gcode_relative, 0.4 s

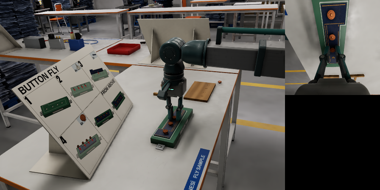R 694 225 42, 0 0 -100, 95 31 0, 15. Base. Camera 262 778 468, 65 -62 -44, -71 -70 -8

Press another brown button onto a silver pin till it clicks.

G91 G1 X0.4 Y0.0 Z0.2 A0.0 B0.0 C0.0 S28.3
